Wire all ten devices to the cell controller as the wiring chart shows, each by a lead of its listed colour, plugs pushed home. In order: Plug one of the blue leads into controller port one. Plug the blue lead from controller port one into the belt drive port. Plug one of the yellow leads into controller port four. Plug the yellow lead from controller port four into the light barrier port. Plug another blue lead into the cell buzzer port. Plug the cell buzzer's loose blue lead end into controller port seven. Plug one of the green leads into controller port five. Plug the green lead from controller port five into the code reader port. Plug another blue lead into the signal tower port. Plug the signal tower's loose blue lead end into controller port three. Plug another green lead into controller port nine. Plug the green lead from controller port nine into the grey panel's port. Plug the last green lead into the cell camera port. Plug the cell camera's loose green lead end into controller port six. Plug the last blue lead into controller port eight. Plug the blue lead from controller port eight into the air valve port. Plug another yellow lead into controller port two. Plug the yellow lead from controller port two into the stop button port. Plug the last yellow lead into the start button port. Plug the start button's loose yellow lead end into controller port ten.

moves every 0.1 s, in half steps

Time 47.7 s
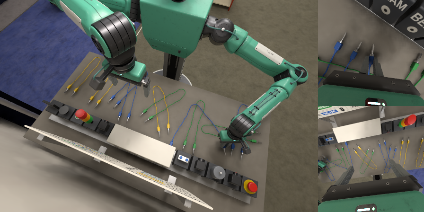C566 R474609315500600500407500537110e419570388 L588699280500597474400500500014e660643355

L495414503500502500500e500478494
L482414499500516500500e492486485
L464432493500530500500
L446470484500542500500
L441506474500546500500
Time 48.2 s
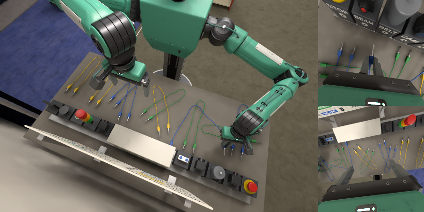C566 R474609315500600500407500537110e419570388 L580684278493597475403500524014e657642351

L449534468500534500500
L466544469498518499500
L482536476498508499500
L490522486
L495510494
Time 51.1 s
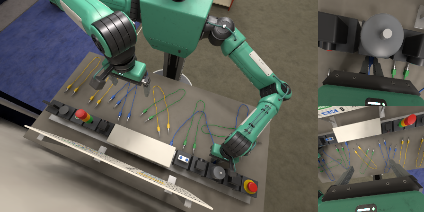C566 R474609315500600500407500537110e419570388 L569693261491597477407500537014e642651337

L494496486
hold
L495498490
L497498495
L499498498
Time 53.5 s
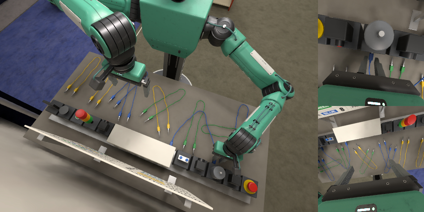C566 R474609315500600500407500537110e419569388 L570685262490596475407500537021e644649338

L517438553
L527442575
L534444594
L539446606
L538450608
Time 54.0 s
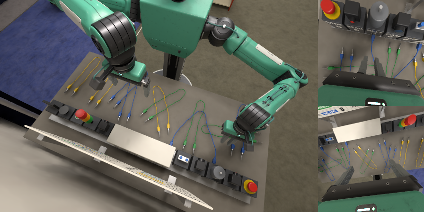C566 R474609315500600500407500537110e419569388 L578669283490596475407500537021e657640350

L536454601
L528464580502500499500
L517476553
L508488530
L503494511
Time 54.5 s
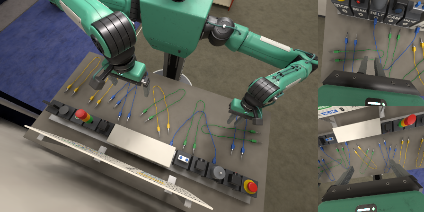C566 R474609315500600500407500537110e419570388 L585661300491596475407501537021e666631363

hold
hold
hold
hold
R505500504499502496500
R514502502499504491500
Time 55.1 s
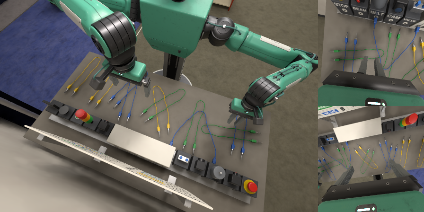C566 R475609315502600499408502538110e419570388 L585661300491597476407500537021e666631363

R522504503498506485500
R530506503500508479500e493510496
R541506502500512473500e493510496
R551502503499516468500e489514495
R561500504503520463500e485522493
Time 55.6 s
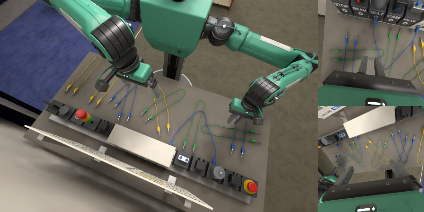C566 R487611315524597498415523548110e416572388 L585661300491597476407500537021e666631363

R567494506505522456500e483524495
R571486507509526450500e478526495
R573474508515532446500e476528495
R575462506521536439500e475532494
R572450505526538435500e472536496
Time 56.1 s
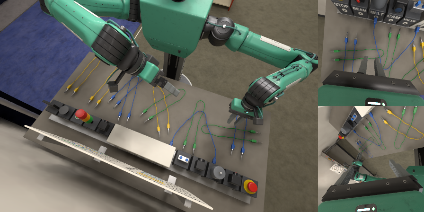C566 R507605315567574495451549573110e410578387 L585661300491597476407500537021e666631363

R563436500531540432500e471536498
R551426497540544431500e471536499
R536418490550544427500e469542499
R522412484556544425500e469546499
R500414473563544423500e468546501
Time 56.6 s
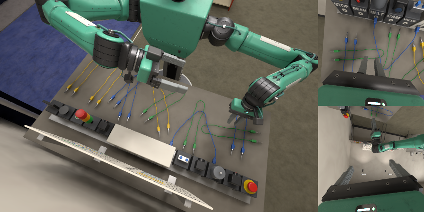C566 R518584312596523482514521597110e402588388 L585661300491597476407500537021e666631363

R481418465570544421500
R460428459575542420500
R442444451581540420500
R425464444585538420500
R413490444587538420500
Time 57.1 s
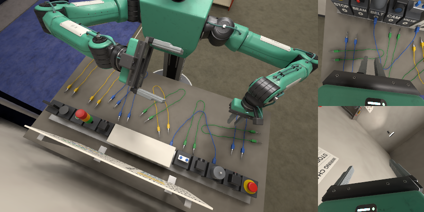C566 R504570298581481445531434568110e393599390 L585661300491597476407500537021e666631363

R405518448589536423500
R401540455588536425500
R402564464587536426500
R408586478584536430500
R414606494583538433500
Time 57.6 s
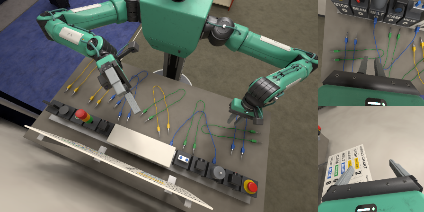C566 R478587288545497411477403492110e385611395 L585661300491597476407500537021e666631363

R419618511584538438500
R428622530580538445500
R437622548577538453500e481534519
R448620561574538458500e485536516
R452614573569538465500e486530517
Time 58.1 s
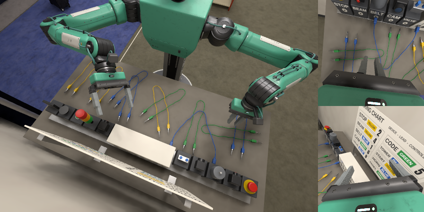C566 R461620299523546414427450453110e379621401 L585661300491597476407500537021e666631363

R457606585568538471500e486524519
R462596591563534478500e488524517
R467582593557532484500e489524515
R470572591552530489500e492520512
R473558588547528491500e491518514
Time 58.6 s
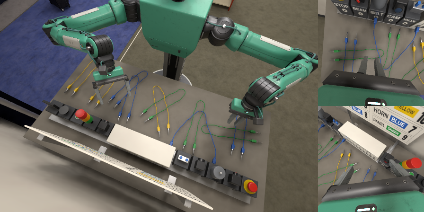C566 R452644323512582444407489464110e375628406 L585661300491597476407500537021e666631363

R476548585544524495500e492520512
R478538577536520499500e495514511 Le501500496
R481528568531516501500e495510509
R483520555525514501500e498508506
R486516544520510502500e499512502
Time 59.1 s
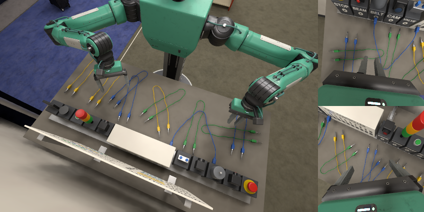C566 R447653341506595469402499479110e373632410 L585661301491597476407500537021e666630363

R490510533514508502500
R494504521508504500500
R496502511504502499500
hold
hold
hold
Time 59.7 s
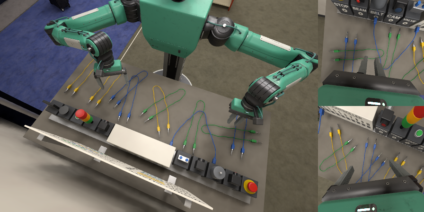C566 R446654345505597475402500482110e373633411 L585661300491597476407500537021e666630363

hold
hold
R499496504
hold
hold
R499498504
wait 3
R510504495500500500460
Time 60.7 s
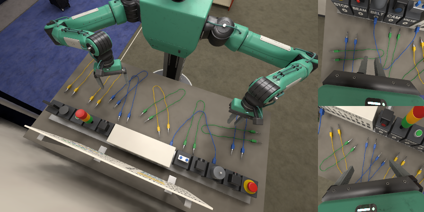C566 R446654345505597475402500482110e373632411 L585661300491597476407500537021e666630363

R524512482500500500460
R547524464499502502460
R567534452499502502460
R583542442500502500460
R586544437498502499480
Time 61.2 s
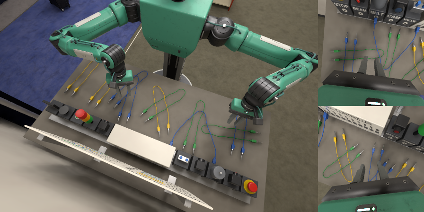C566 R460661334504597475401500483029e383636395 L585661300491597476407500537021e666630363

R590544433498502499500
R589544435
R589544435498502499500e582514431
R590544433e585512436
R589544435498502499500e587518443
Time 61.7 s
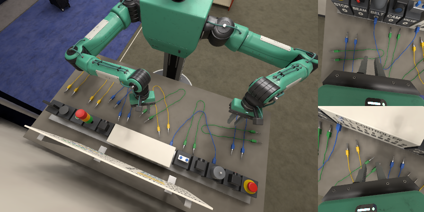C566 R484674315503597475401500485028e404640376 L585661300491597476407500537021e666630363

R581546441498502499500e584522452
R562546454498502499500e567518466
R543544469498502499500
R521532486
R505520497 L499496504
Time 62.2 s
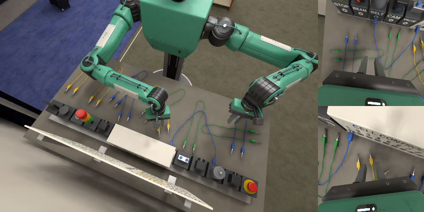C566 R499686304503597475401499486028e420645368 L585661300491597476407500537021e666630363

R498508501
hold
hold
hold
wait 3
R499508502
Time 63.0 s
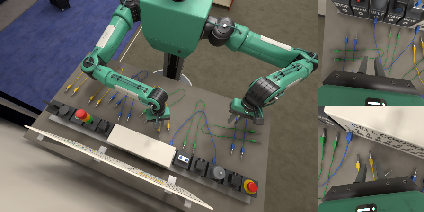C566 R499687304503597474401500486028e420646368 L585661301491597476407500537021e666630363

R500520500501502498500
R501540498
R501552496500502500500
R501554498
R500544500498502499500
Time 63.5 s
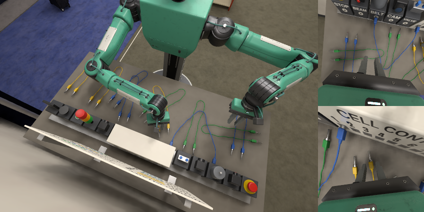C566 R499700302503597475401500488028e421652369 L585661300491597476407500537021e666630363

R499530502
R499516502
R499506502
hold
hold
R499498502500500500472
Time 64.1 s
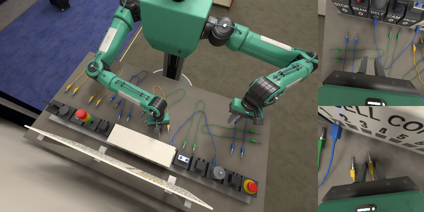C566 R499703302503597474401500489028e421655369 L585661301491597476407500537021e666630363

hold
hold
hold
R499496504
R499486504
R498470501
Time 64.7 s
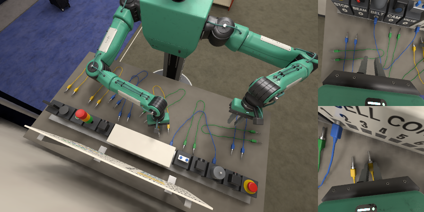C566 R499702302503597474401500489014e421654369 L585661300491597476407500537021e666630363

R498446501e499468491
R499424502e499456489
R501416504500508500500e504456489
R501426509500518500500
R502450513500536500500
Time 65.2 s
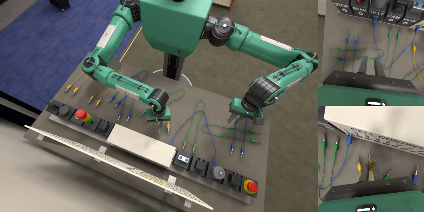C566 R500685303502597474400500495014e421645367 L585661301491597476407500537021e666630363

R506476514502552501500
R503504509501554502500
R498522499499546502500
R492538485498528499500
R488544478500512500500
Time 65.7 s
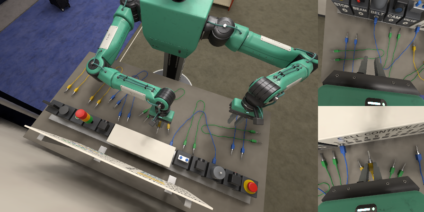C566 R500687303491597476406500535014e427647365 L585661300491597476407500537021e666630363

R489534480500504500500
R495520488
hold
R498500501
R498498501
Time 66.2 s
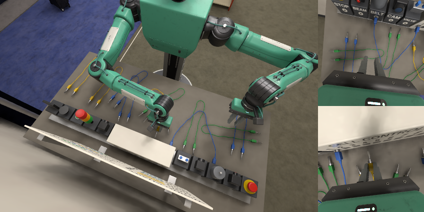C566 R498692299490597476407500537014e428649365 L585661301491597476407500537021e666630363

hold
hold
hold
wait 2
R499498502
R501500498
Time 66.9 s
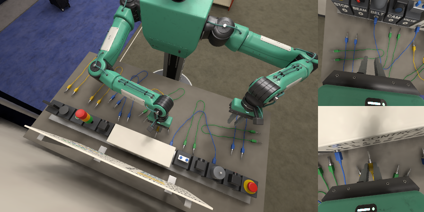C566 R498692299490597476407500537014e428649365 L585661301491597476407500537021e666630363

R500500494
R496500486e505494497
R491498481e503488497
R489498480e505494497
R490498484
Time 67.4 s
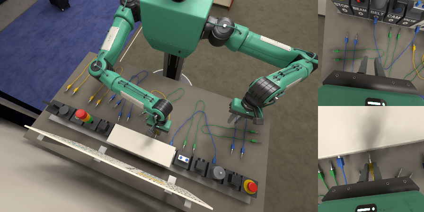C566 R497693294490597476407500537014e429648364 L585661300491597476407500537021e666630363

R496498493
R499498498498500499500
R499498502
hold
hold
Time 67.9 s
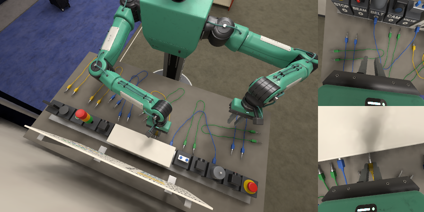C566 R497693294491597476407500537014e429648364 L585661300491597476407500537021e666630363

R495498494
R492498485
R491498483
R491498481
R491498481
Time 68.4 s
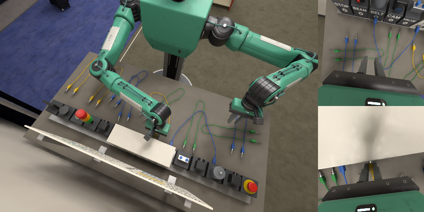C566 R495693290491597477407500537014e430647364 L585661301491597476407500537021e666630363

R490498478
R489498476
R491498481
R494498486
R492498485
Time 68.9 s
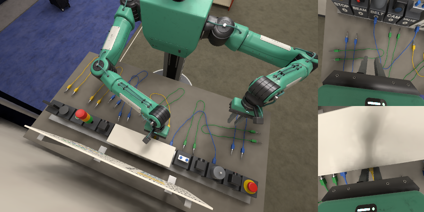C566 R494693288491597477407500537014e432647363 L585661301491596475407500537021e666630363

R495498490
R497498497496500499500
hold
R499498498
hold
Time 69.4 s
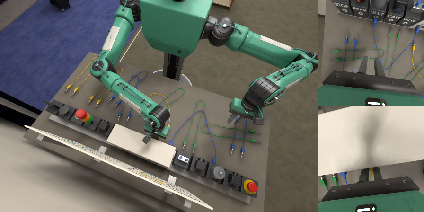C566 R494693288491597477407500537014e431647363 L585661301491597476407500537021e666630363

hold
hold
R499498502500500500500
hold
hold
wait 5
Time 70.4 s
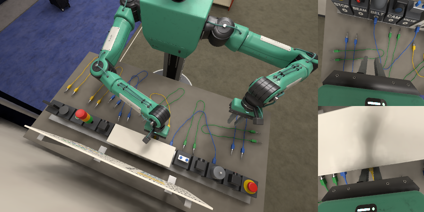C566 R494693288491597477407500537014e431647363 L585661301491597476407500537021e666630363

R499498504500500500510
R499498504500500500507
hold
R499492502 L489500503
R498486499498500499500 L475504505500498500500
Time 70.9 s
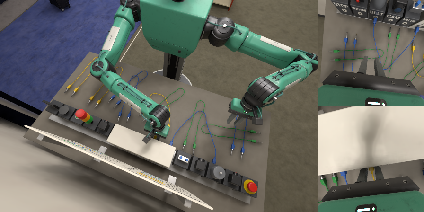C566 R494692288491597477407500537021e431647364 L584661301491597476407500537021e666631363

R499474502 L448512505500496500500
R500458508 L420522507500492500500
R497448516500498500500 L397528508500490500500
R487448523500496500500 L384530508500490500500
R467452538498494499500 L378532510500490500500
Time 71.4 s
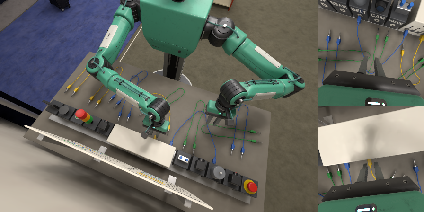C566 R493680291491597476406500535021e428643364 L559669302493597475404500529021e651642343

R443464556500492500500e429488526 L377534512500488500500e394548415
R424474569500488500500 L379532511498488499500e393538425
R411480577500486500500 L379532511499490502500e395516434
R409484577502486501500 L382534510499490502500e397502441
R413484574502486501500 L386534509500490500500e397494447
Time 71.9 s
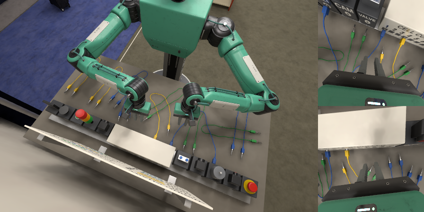C566 R472674310494596474403500524021e404641376 L526679305496597474402500519021e622650323

R434488559502488501500 L405536509500492500500e413504463
R456492541 L431538508499494502500
R478498523502496501500 L461534505499496502500
L485526502
R499498502500500500500 L498512501
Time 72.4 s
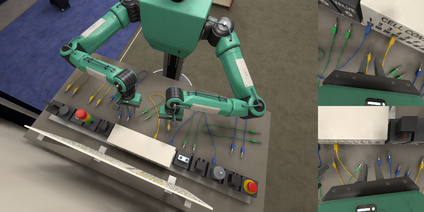C566 R463673317495597475402500519021e394642385 L513687306497597474401500515021e606653318

R499498502 L501504502
hold
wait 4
L501498502
hold
hold
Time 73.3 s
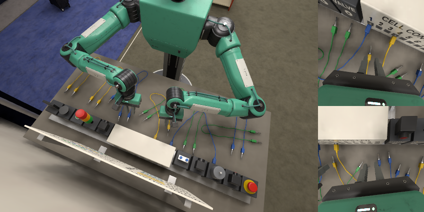C566 R463673317495597475402500519021e394642385 L513688306496597474401500515021e607653318

hold
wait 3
L501510502500500500507
L503524503
L505542506
L504554507
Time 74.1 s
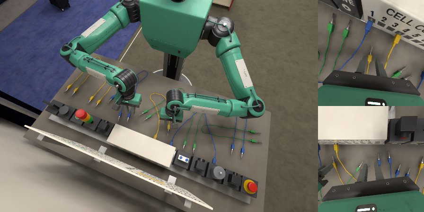C566 R463673317495597475402500519021e394642385 L514695306496597475401500515028e608656319

L505554506
L503546505
L501532504
L499516502
L499506502
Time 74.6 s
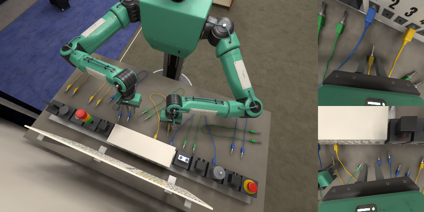C566 R463673317495597475402500519021e394642385 L515704307496597475401500515028e609661321

hold
hold
hold
L499498502500500500472
hold
hold
